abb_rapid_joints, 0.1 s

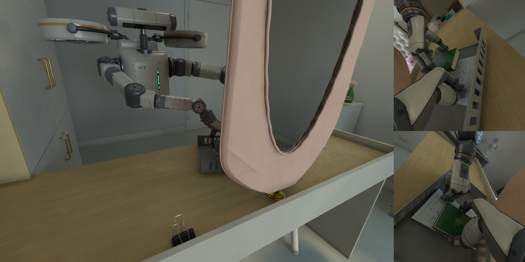R joints 68 -12 -88 55 66 -44 3, 446 231 66, 1 3 -100, 41 91 3, 67, tips 16 10 124, 24 91 126, 6 92 125, -10 42 56, -22 42 51. L joints 79 62 -119 61 -26 59 70, 420 339 19, 2 -5 -100, -22 97 -5, 0, tips 16 -43 124, 25 -48 125, 7 -48 126, -10 -43 56, -22 -42 51. Torso joints 552. Camera 1089 -229 438, -83 43 -36, 45 89 2
T_ROB_R: MoveAbsJ [67.7,-12.4,-87.6,54.5,66.4,-44.4,2.5], vmax, fine, tool0;
T_ROB_R: g_MoveTo 66.8;
T_ROB_R: Set_thumb [15.7,9.6,124.4];
T_ROB_R: Set_index [23.7,91.3,125.9];
T_ROB_R: Set_middle [6.4,91.6,125.1];
T_ROB_R: Set_ring [-10.0,42.2,56.0];
T_ROB_R: Set_little [-21.9,42.1,50.8];
T_ROB_L: MoveAbsJ [78.9,62.2,-118.8,60.8,-25.7,58.6,69.6], vmax, fine, tool0;
T_ROB_L: g_MoveTo 0.0;
T_ROB_L: Set_thumb [15.7,-43.1,124.4];
T_ROB_L: Set_index [24.8,-48.3,125.0];
T_ROB_L: Set_middle [7.1,-48.0,125.7];
T_ROB_L: Set_ring [-10.1,-42.8,56.2];
T_ROB_L: Set_little [-22.1,-42.0,51.3];
Set_torso [552.4];

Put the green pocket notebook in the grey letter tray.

T_ROB_R: MoveAbsJ [65.9,-14.5,-87.7,49.9,66.8,-42.5,-0.4], vmax, fine, tool0;
T_ROB_R: g_MoveTo 52.0;
T_ROB_R: Set_thumb [16.6,29.9,122.7];
T_ROB_R: Set_index [22.6,83.1,126.3];
T_ROB_R: Set_middle [6.3,78.3,123.4];
T_ROB_R: Set_ring [-10.5,41.6,56.7];
T_ROB_R: Set_little [-21.4,41.7,50.9];
T_ROB_L: MoveAbsJ [78.5,61.9,-118.9,60.3,-25.5,58.7,69.3], vmax, fine, tool0;
T_ROB_L: Set_thumb [16.5,-54.5,120.5];
T_ROB_L: Set_index [22.0,-42.1,122.4];
T_ROB_L: Set_middle [5.7,-41.5,122.4];
T_ROB_L: Set_ring [-10.1,-43.0,55.9];
T_ROB_L: Set_little [-21.8,-42.0,51.3];
